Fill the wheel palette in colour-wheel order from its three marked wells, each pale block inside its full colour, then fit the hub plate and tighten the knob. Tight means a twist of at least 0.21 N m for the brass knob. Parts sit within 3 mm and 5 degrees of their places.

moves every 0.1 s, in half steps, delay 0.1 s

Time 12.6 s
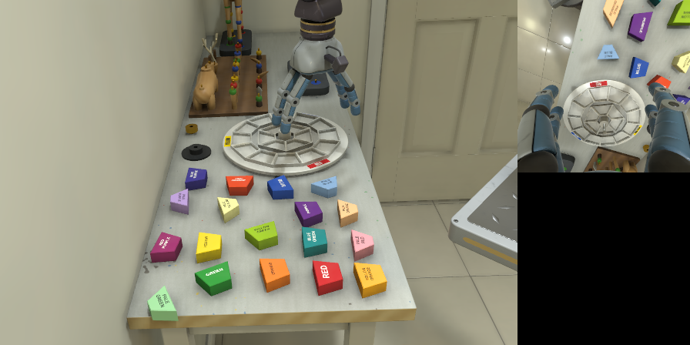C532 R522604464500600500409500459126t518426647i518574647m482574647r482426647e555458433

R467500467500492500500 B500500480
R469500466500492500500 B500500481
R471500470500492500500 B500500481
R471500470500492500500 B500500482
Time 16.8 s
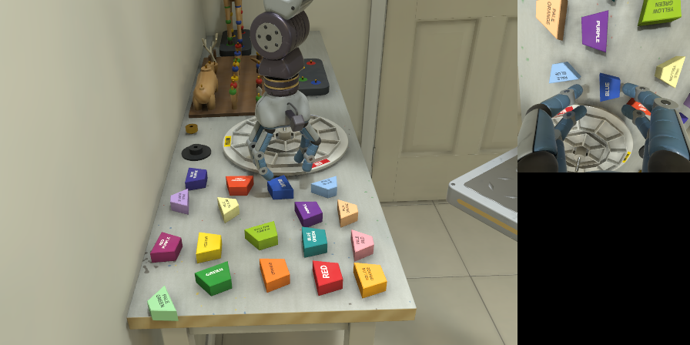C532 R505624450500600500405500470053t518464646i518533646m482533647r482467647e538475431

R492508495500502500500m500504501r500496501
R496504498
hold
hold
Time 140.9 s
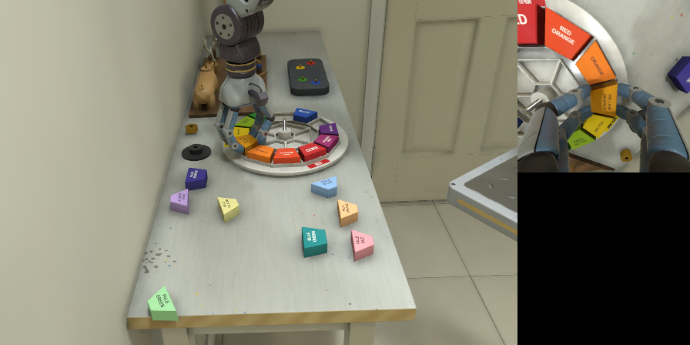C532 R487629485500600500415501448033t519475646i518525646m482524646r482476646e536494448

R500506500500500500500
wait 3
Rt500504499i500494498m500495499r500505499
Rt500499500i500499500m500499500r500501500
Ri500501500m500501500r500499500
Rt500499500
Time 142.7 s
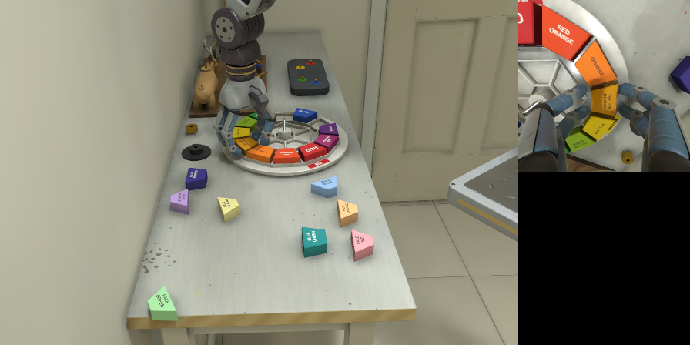C532 R487629485500600500415501448047t519468646i518532646m482531646r482469646e536494449

R503464494500502500500
R505462486m500501500
R511472467500506500500
R520488450500510500500
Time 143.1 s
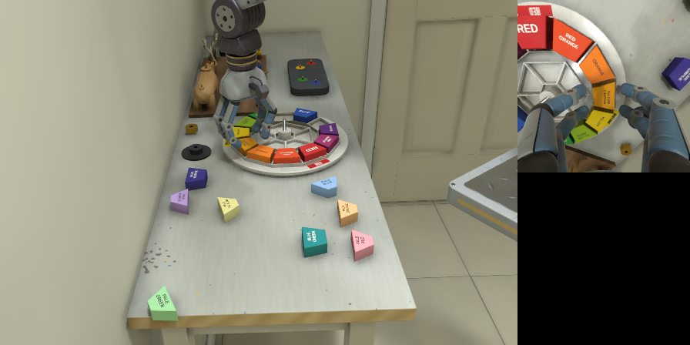C532 R488622483500600500414500449047t519468646i518532646m482532646r482469646e538487446

R528498427500516500500
R531500413500518500500
R536500405500518500500
R540502404498518500500
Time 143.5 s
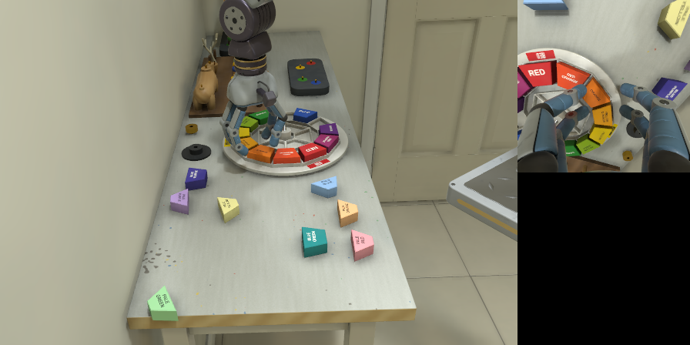C532 R494622467500600501409500459047t519468646i518532646m482532646r482469646e538479438

R540502404498520500500
R538502405500520500500
R536502403500520500500
R534502405498518500500
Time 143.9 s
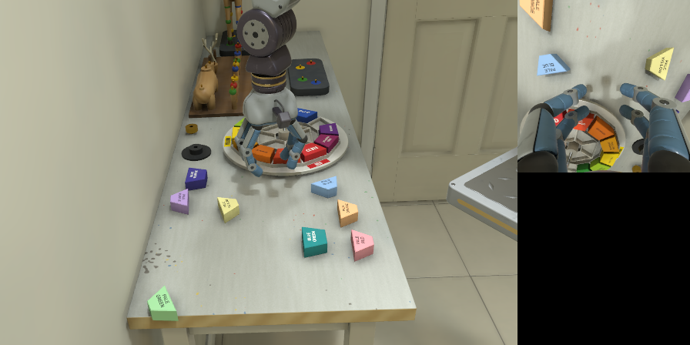C532 R502622447500600501404500472047t519468646i518532646m482532646r482469646e538473428

R534498407498518498500
R536496407500518498500
R538498407500520500500
R539500409498520500500
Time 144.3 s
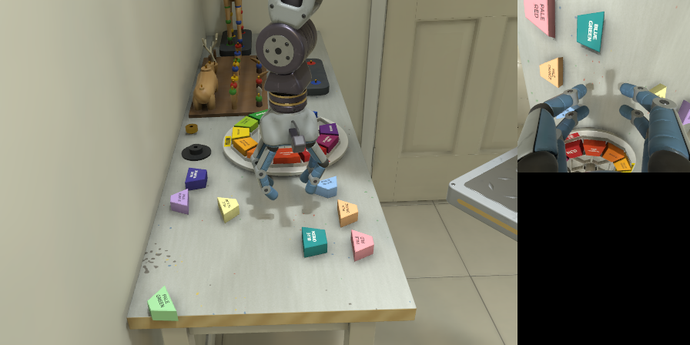C532 R510622428500600501401500486047t519468646i518532646m482532646r482469646e537469416

R533502419498516500500
R524504432500512500500
R516512453500510500500
R510522471
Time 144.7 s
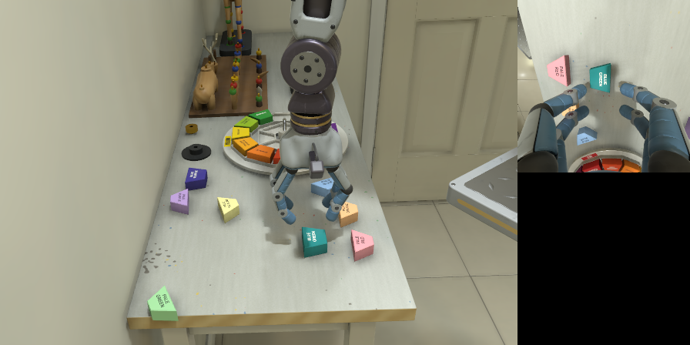C532 R516622412500600501400500497047t519468646i518532646m482532646r482469646e535468407

R505524488
R502520494
R500512498
R498506500
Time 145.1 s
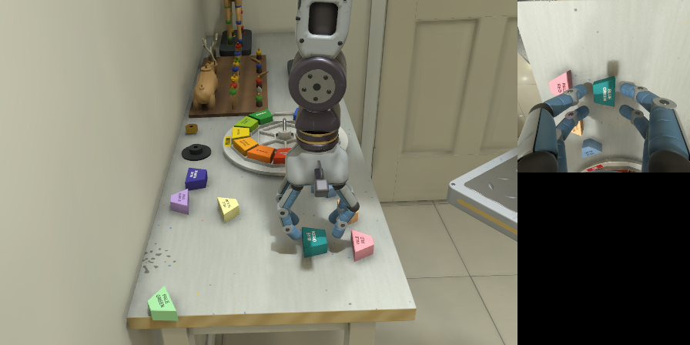C532 R517627409500600500400500498047t519468646i518532646m482532646r482469646e532471406

hold
hold
hold
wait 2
R500502498500502500500
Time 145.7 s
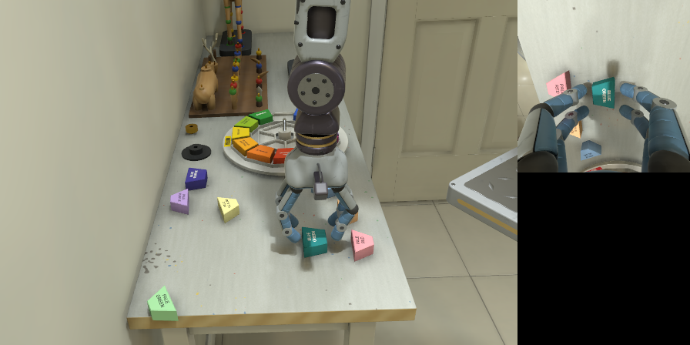C532 R517627409500600500400500498047t519468646i518532646m482532646r482469646e532471406

R500506498
R500512500
R500518500
R500520502
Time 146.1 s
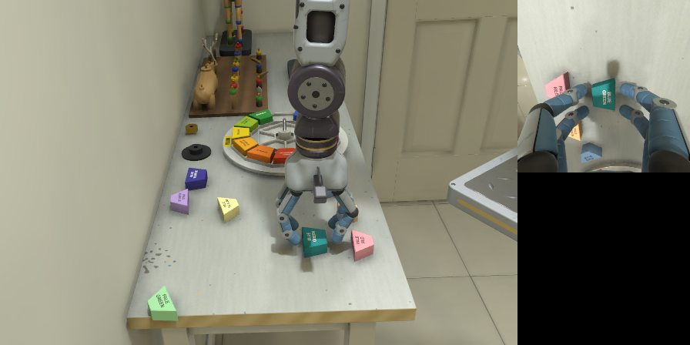C532 R517630409500600500400500499047t519468646i518532646m482532646r482469646e530473407

R500518502
R502514502
R500510500500502500500
R500506500
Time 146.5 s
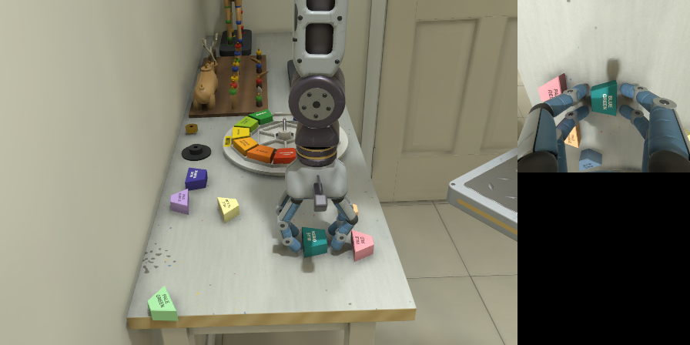C532 R517633409500600500400500500047t519468646i518532646m482532646r482469646e528476407

hold
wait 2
Rt500503500i500497500m500497500r500503500
Rt500504500i500495500m500496500r500504500
Rt500504500m500496500
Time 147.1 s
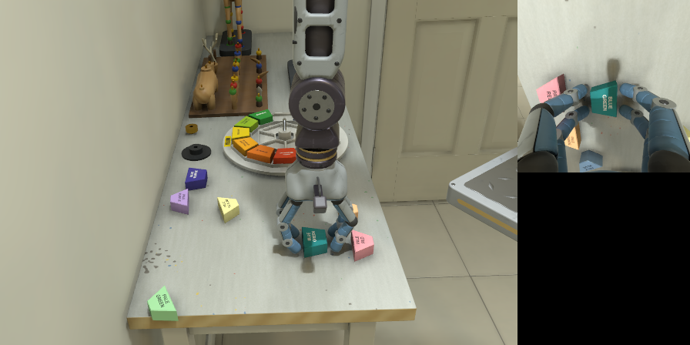C532 R517633409500600500400500500043t519471646i518529646m482530646r482471646e528476407

Rt500504500i500495500m500496500r500504500
Rt500504500m500496500r500504500
Ri500495499m500496499
Rt500505498i500491497m500491498r500508498
